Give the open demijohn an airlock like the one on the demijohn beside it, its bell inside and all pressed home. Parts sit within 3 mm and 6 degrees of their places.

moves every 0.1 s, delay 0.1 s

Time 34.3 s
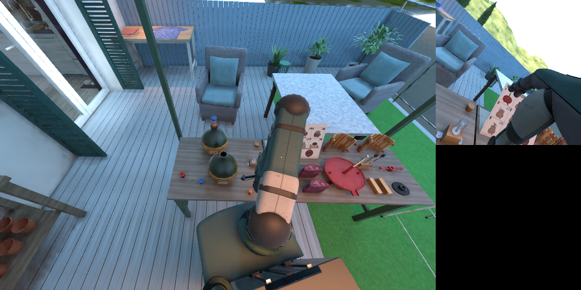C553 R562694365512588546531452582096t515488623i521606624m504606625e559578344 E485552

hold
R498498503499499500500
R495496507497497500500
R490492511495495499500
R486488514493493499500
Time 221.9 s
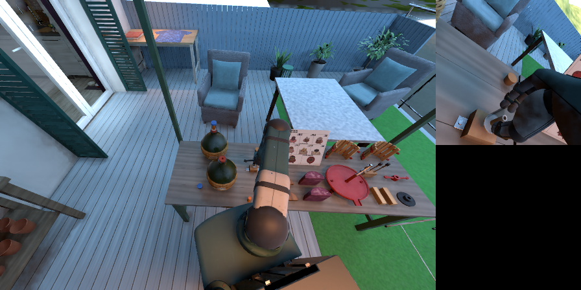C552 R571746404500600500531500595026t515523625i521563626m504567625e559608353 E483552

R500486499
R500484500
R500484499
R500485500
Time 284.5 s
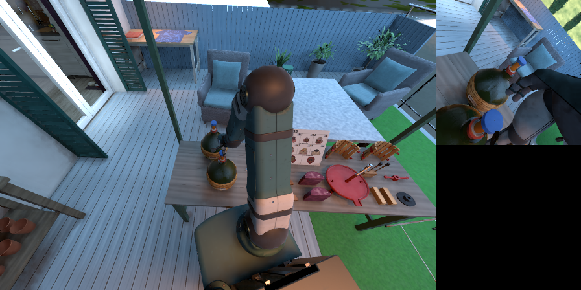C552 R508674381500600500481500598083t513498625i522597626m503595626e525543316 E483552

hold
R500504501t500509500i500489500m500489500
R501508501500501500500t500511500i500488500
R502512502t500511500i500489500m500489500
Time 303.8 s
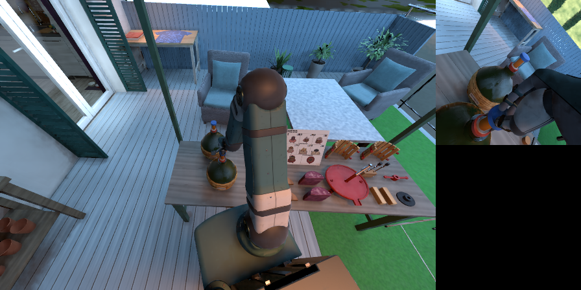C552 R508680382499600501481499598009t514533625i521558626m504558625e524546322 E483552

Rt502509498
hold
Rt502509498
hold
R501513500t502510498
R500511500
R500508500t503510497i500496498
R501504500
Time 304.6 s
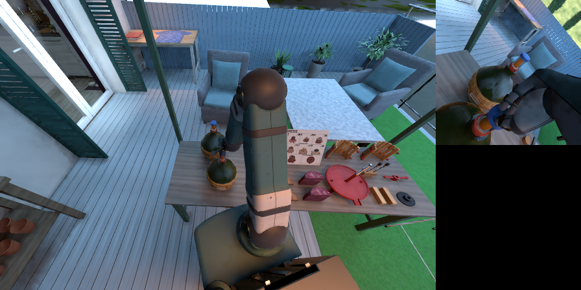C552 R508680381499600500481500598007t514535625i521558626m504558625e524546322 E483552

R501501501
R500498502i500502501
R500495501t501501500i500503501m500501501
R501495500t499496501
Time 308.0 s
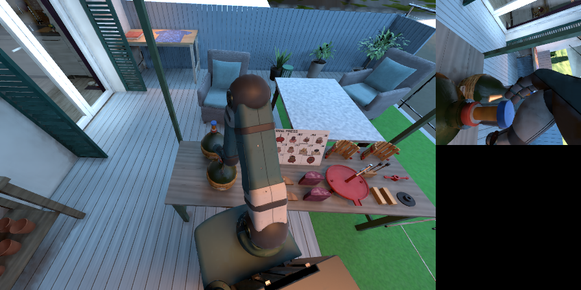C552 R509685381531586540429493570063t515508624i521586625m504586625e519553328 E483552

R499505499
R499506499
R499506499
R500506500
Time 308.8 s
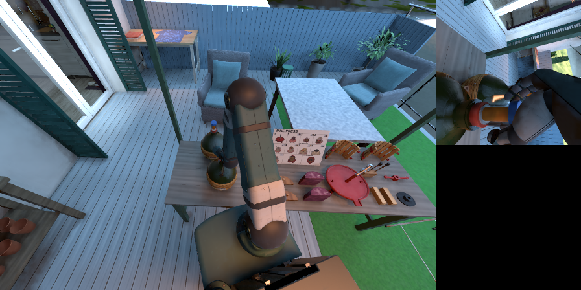C552 R509690381530587540429493570057t515511624i521582625m504583625e518557332 E483552

R500506500
R500505500
R500505500
R500506500
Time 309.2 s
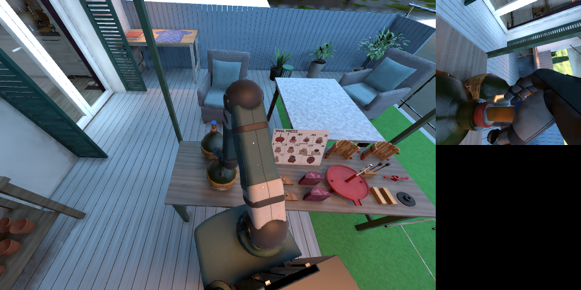C552 R509692381530587540429493570057t515511624i521582625m504583625e518559334 E483552

R500506500
R500506500
R500504499
hold
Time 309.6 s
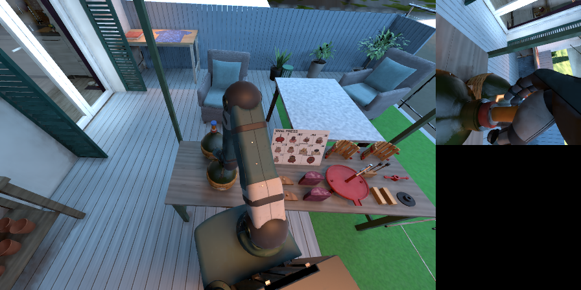C552 R509695381530587540429493570057t515511624i521582625m504583625e517561336 E483552

hold
R500500500
Rt500503500i500496500m500496500
R500501501t500505500i500495500m500495500
Ri500495500m500495500
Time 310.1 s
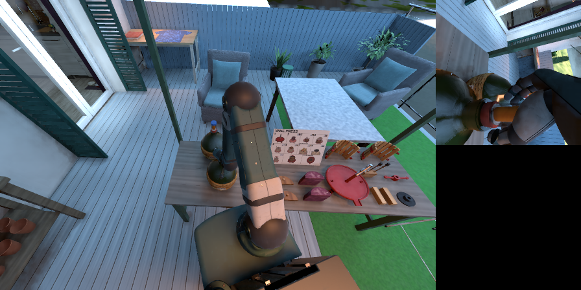C552 R509695381530587540429493570053t515512624i521581625m504581625e517562336 E483552

Rt500504500i500495500m500495500
Rt500504500i500495500m500495500
Rt500504500i500496500m500495500
Rt500504500i500496500m500495500
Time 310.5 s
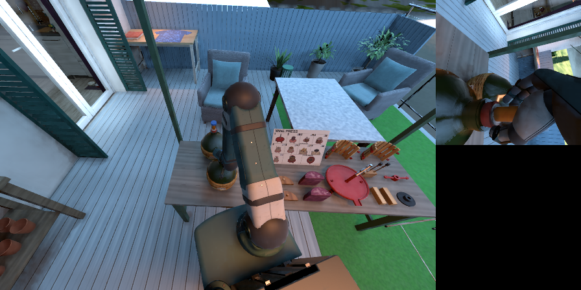C552 R509695381530587540429493570042t515518624i521574625m504575625e517562337 E483552

Rt500504500i500496500m500495500
Rt500504500i500496500m500495500
Rt500504500i500496500m500495500
Rt500504500i500496500m500495500
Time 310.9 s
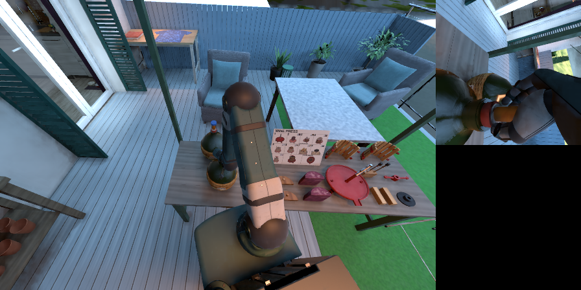C552 R509695381530587540429493570032t516522624i521569625m504569625e517562337 E483552

Rt500501500i500496500m500495500
Rt500502500i500499500m500499500
Ri500501500m500500499
Ri500501500
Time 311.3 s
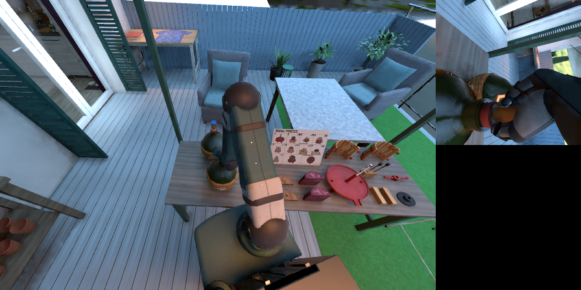C552 R509695381530586540429493570030t516522625i521568625m504566626e517562337 E483552

hold
Rt500504499i500497499m500497499
hold
hold
R501502501
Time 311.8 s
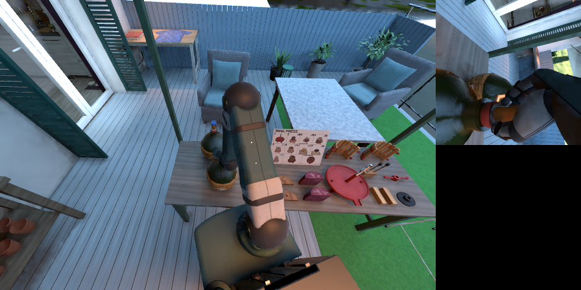C552 R509695381530587540429493570029t516523624i521568625m504567625e517562337 E483552

R501505501
R500507500
R500508500
R500506500
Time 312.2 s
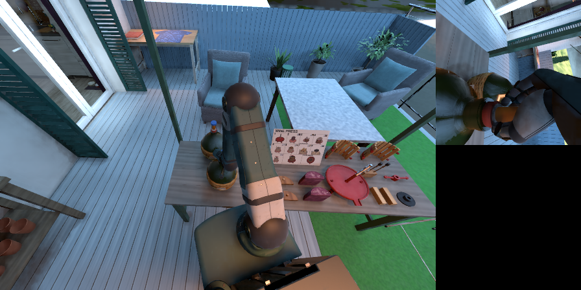C552 R509696381530586540429493570028t515523624i521567625m504566625e517563338 E483552

R501505499
R501506500
hold
R501507500
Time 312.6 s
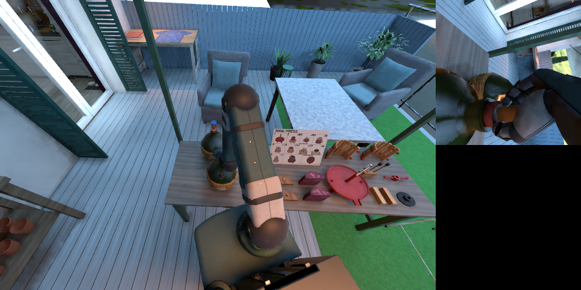C552 R509697382530586541429492570028t514524624i521567624m504566625e517564339 E483552

hold
hold
R501507500
hold
hold
R501508500
hold
R501507500
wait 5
R501506500
R501505500
R501504500
R501503500
R501502500
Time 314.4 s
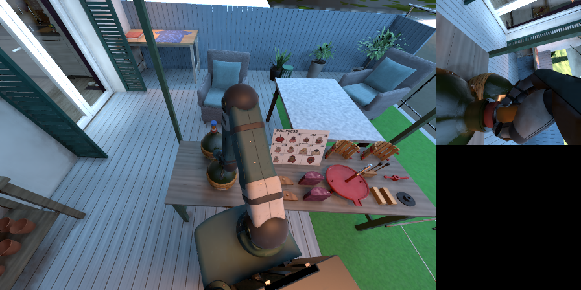C552 R508697382530586541429492570028t514523624i521567624m504566625e517564338 E483552

hold
R501502500
R501501500
hold
R501500500
hold
hold
R501500499t500503500m500498500
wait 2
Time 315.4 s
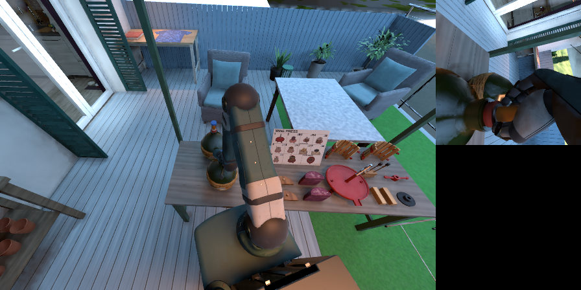C552 R509697381530586540429493570028t515524624i521568625m504566625e517563338 E483552

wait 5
R500500500
hold
hold
R500499500
hold
hold
R500499500
hold
hold
R500498500
hold
hold
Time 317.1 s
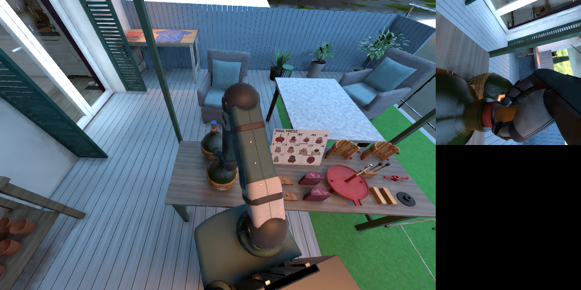C552 R509696381530587540429493570028t515523625i521568625m504566626e517563337 E483552

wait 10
Rt500501500i500499500m500499500
Rt500501500i500501500m500499500
Rt500498500i500502500m500502500
Rt500496500i500504500m500505500
Rt500490499i500510500m500514499
Rt500484499i500518500m500519499
Rm500516499
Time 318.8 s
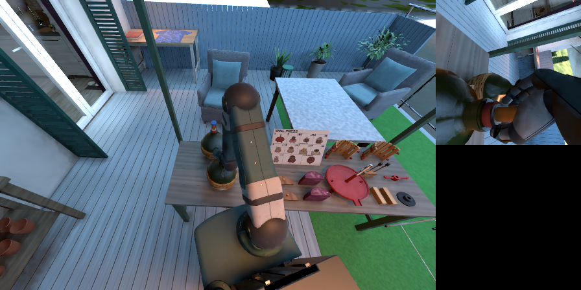C552 R509696381530586540429493570044t515516624i522575625m504576626e517563337 E483552

Rm500508500
Rt501498500
hold
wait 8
R499496500
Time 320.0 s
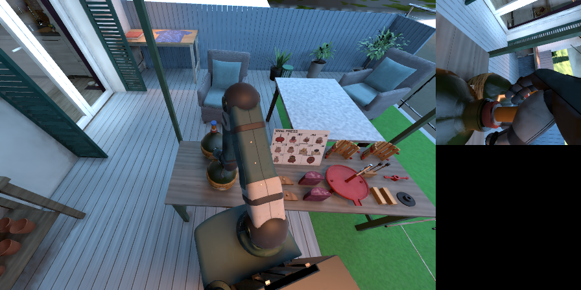C552 R509696381530586540429493570066t515506624i522587625m504588625e517563337 E483552

R500492500
R500485500
R501480499
R501475499
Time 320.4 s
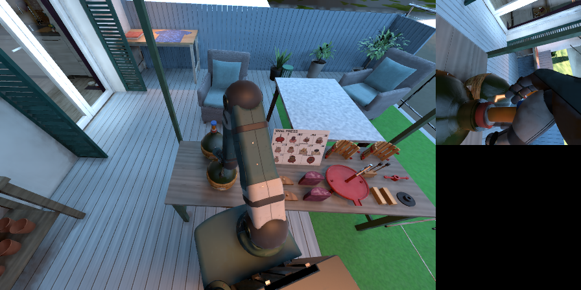C552 R509692381530587540429493570066t515506624i522587625m504588625e518560335 E483552

R500473500
R500471500
R500470500
R500471500
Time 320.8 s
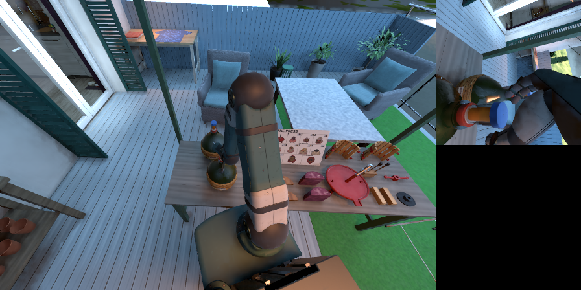C552 R509680381530586540429493570066t515506624i522588625m504588625e520550326 E483552

R500473500500501501500
R502475500498504503500
R504478501495508506500
R506479501494511508500
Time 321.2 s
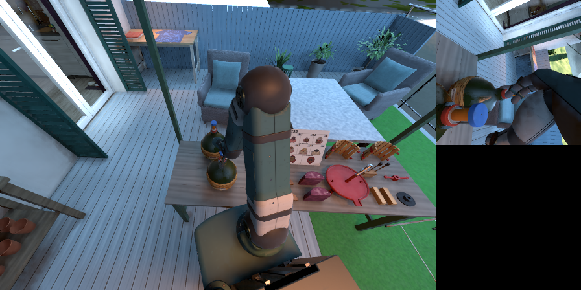C552 R509670381529588537431492572066t515506624i522588625m504588625e523542314 E483552

R508480502493512509500
R509482502493513509500
R511485502493514510500
R514487502493515510500
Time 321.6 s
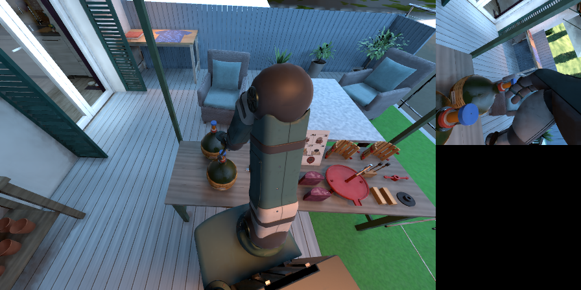C552 R512662381522594524446491584066t515506624i522588625m504588625e526537305 E483552

R516489502494516509500
R517491502494516509500
R516493502494516509500
R515495502494515508500
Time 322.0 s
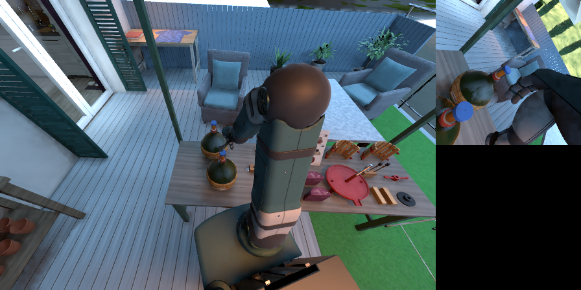C552 R516658381514598513465493594066t515506624i522588625m504588625e529535300 E483552

R514496501494515508500
R512497501495515508500
R509498501496513507500
R506499501497508504500
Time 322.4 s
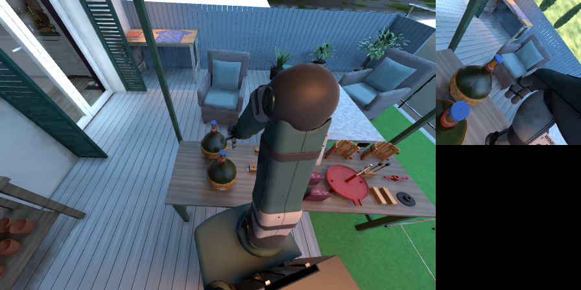C552 R522657381502600502489499599066t515506624i522588625m504588625e531534299 E483552

hold
R501500500500500500500
hold
hold
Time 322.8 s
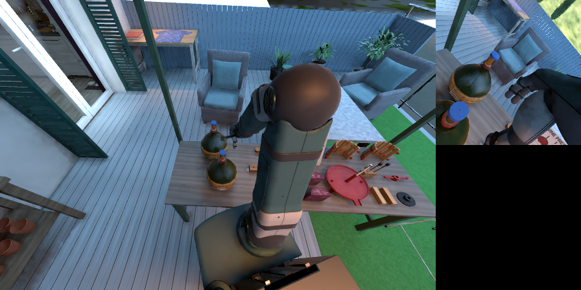C552 R523656381500600500494500600066t515506624i522588625m504588625e532534299 E483552

hold
hold
hold
hold
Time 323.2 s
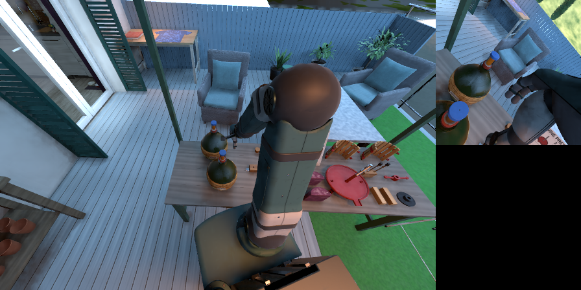C552 R523656381500600500494500600066t515506624i522588625m504588625e532534299 E483552

hold
hold
hold
hold
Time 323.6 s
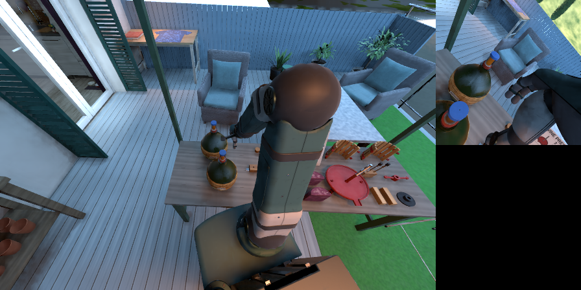C552 R523656381500600500494500600066t515506624i522588625m504588625e532534299 E483552

done
